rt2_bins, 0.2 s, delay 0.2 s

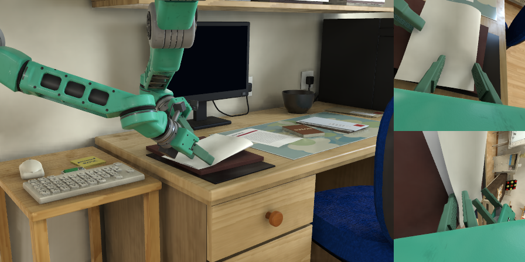R 305 -217 30, -50 -60 -63, -40 -49 78, 13. L 202 -251 27, 61 -51 -60, -64 -77 0, 60. Base. Camera -870 -393 360, 96 14 -23, 14 -99 0

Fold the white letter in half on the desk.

0 128 129 128 128 128 128 222 128 128 128 128 128 128 108 128 128 128
